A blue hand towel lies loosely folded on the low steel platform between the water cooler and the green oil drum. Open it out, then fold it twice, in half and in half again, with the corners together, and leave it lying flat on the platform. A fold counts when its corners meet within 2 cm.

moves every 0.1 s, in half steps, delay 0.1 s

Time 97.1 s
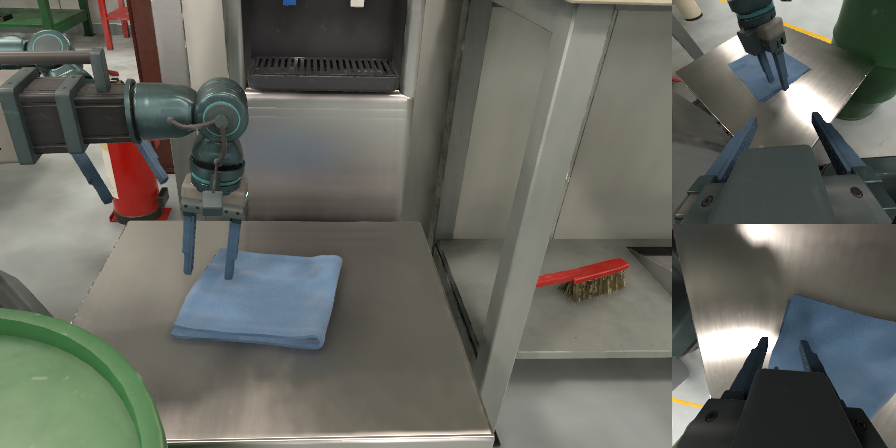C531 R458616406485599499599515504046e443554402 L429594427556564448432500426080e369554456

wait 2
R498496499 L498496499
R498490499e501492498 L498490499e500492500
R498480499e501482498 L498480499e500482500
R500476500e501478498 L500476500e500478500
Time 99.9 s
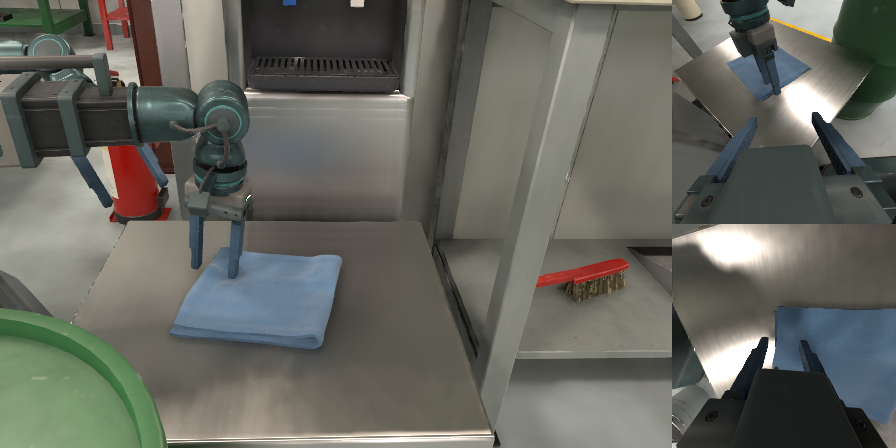C531 R459618409488599503597513480045e442556403 L429596427557564448432500426080e369556456

hold
hold
R499500502501500503497
hold
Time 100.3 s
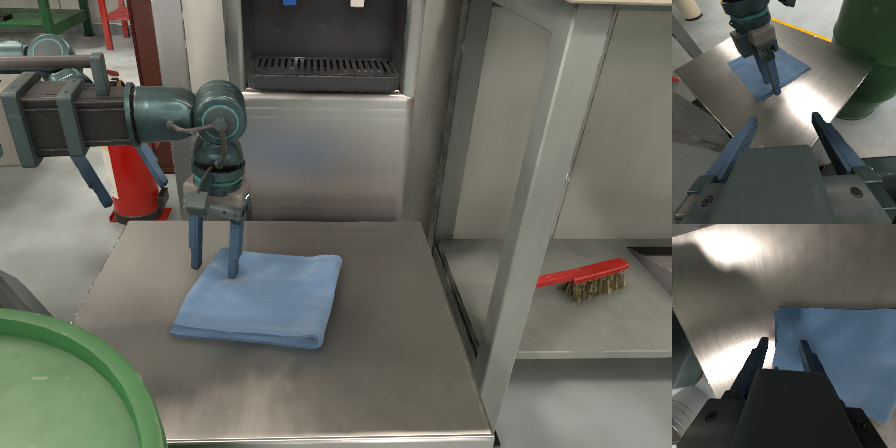C531 R459618409489599503597511480045e442556403 L429596427557564448432500426080e369556456

hold
hold
R497498501500500507497
hold
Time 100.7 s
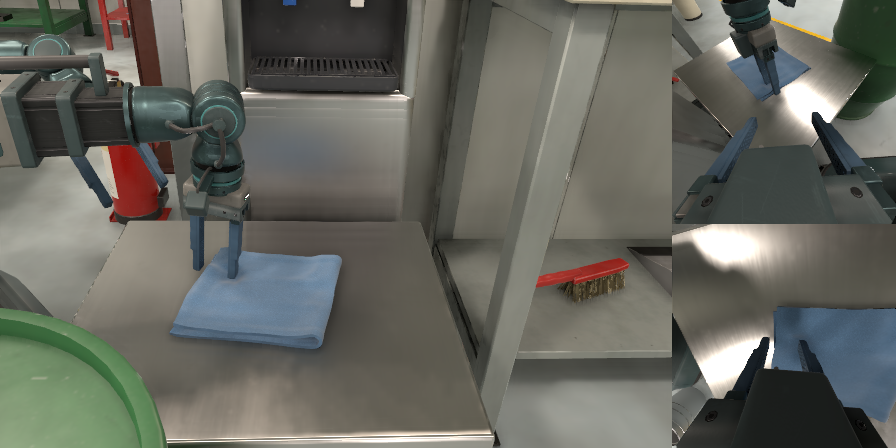C531 R459618409490599502597511480039e442556403 L429596427557564448432500426080e369556456

R495498501501500505497
hold
R493498500501500505497
hold
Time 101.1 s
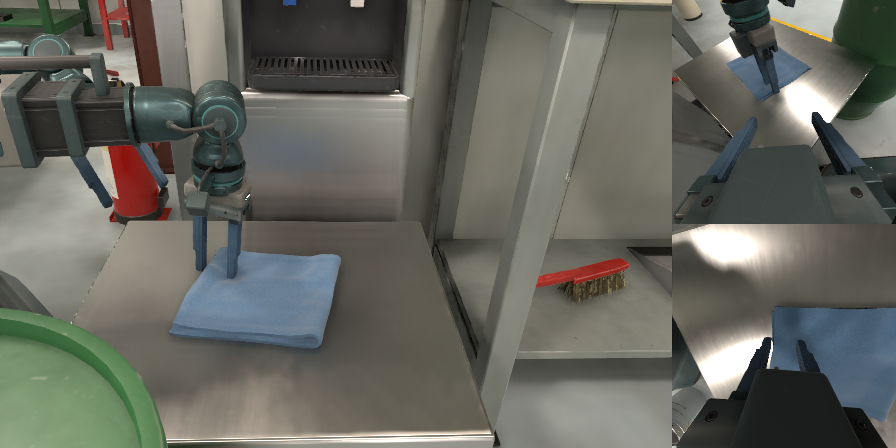C531 R459618409490599502597510480034e442556403 L429596427557564448432500426080e369556456

R495498501500500507497
hold
R495498501501500505497
hold
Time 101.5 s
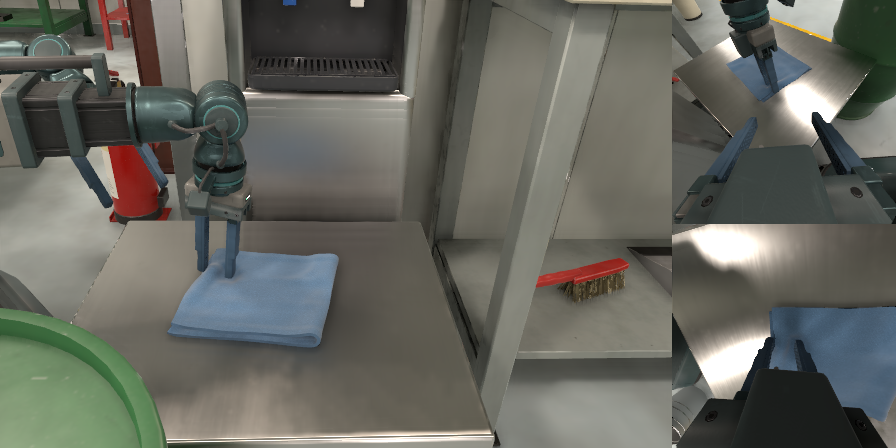C531 R459618409489599502597511480028e442556403 L429596427557564448432500426080e369556456

R495498501501500505497
hold
R495498501
hold
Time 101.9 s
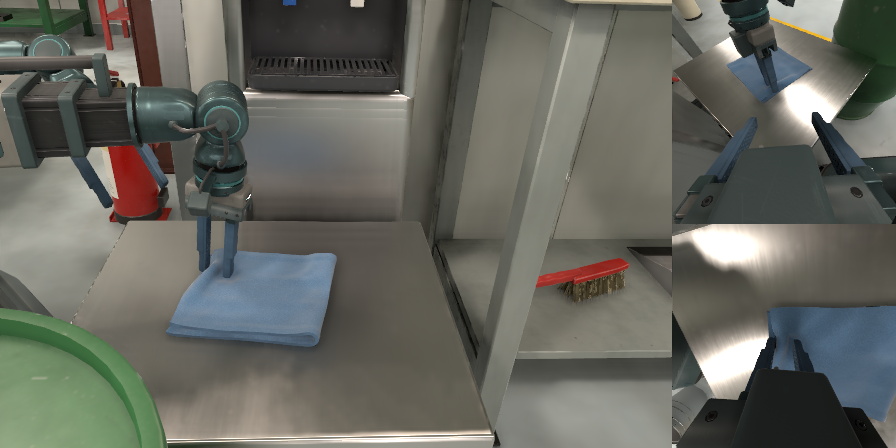C531 R459618409488599502597512480026e442556403 L429596427557564448432500426080e369556456

hold
hold
hold
hold
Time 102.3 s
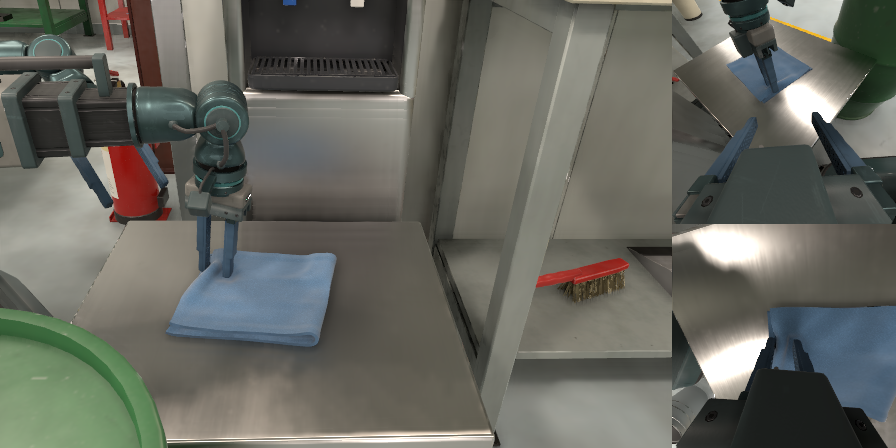C531 R459618409488599502597512480026e442556403 L429596427557564448432500426080e369556456

hold
hold
hold
hold
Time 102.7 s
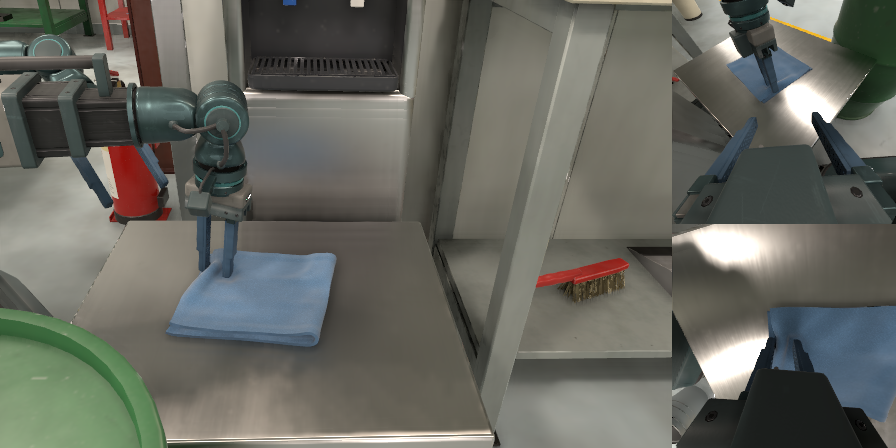C531 R459618409488599502597512480026e442556403 L429596427557564448432500426080e369556456

hold
hold
hold
hold
hold
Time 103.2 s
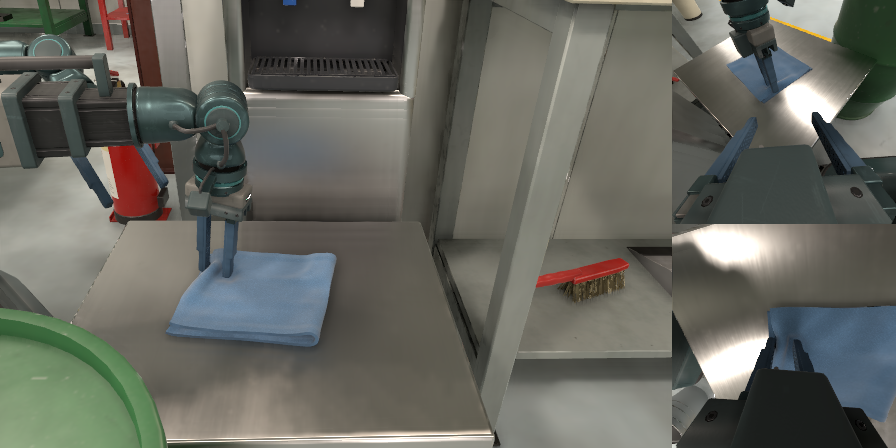C531 R459618409488599502597512480026e442556403 L429596427557564448432500426080e369556456

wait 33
R495498501501500503497
hold
hold
hold
R497498501501500503497
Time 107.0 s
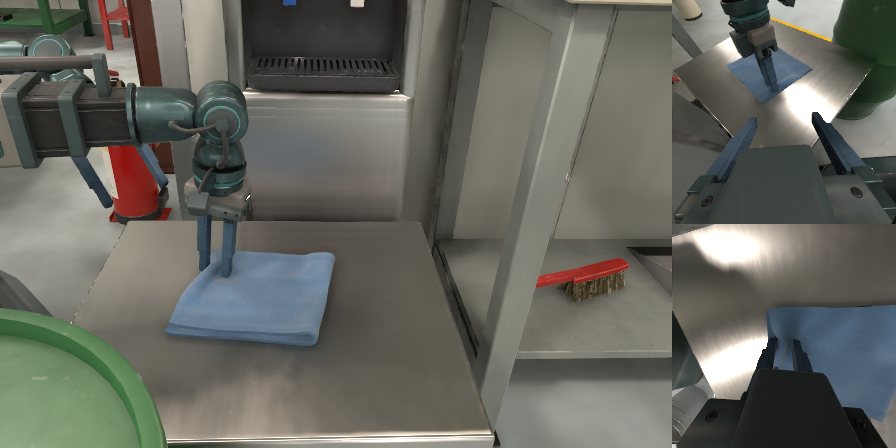C531 R459618409488599503597512480023e442556403 L429596427557564448432500426080e369556456

hold
hold
hold
hold
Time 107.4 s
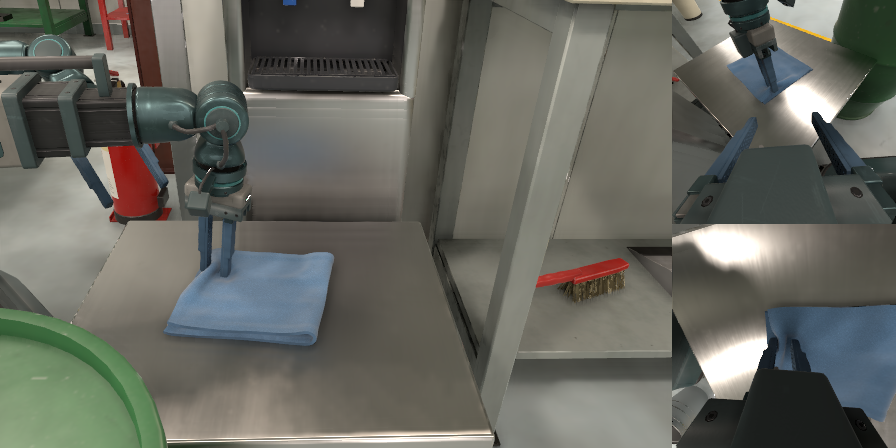C531 R459618409488599503597512480020e442556403 L429596427557564448432500426080e369556456

hold
R497498501501500503497
hold
hold
